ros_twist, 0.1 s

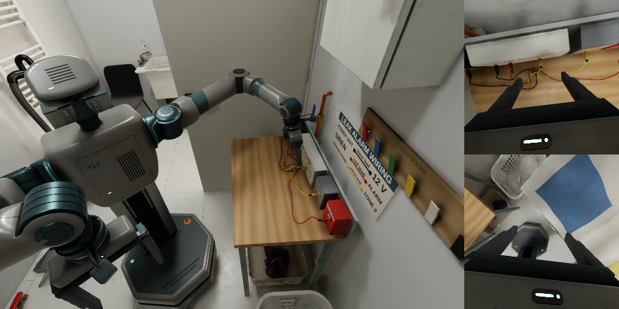R 512 -101 349, 0 0 -100, 0 -100 0, 128. L 395 679 143, 13 16 -98, 77 -63 0, 104. Base. Camera 816 -8 848, -60 44 -66, 65 76 -8

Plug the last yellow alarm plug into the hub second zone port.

right_twist: {linear: {x: 0.000, y: 0.000, z: 0.000}, angular: {x: 0.00, y: 0.00, z: 0.00}}
right_gripper: {position: 0.128}
left_twist: {linear: {x: -0.068, y: -0.083, z: 0.117}, angular: {x: 0.00, y: 0.00, z: 0.00}}
left_gripper: {position: 0.128}
cmd_vel: {linear: {x: 0.000, y: 0.000}, angular: {z: 0.00}}
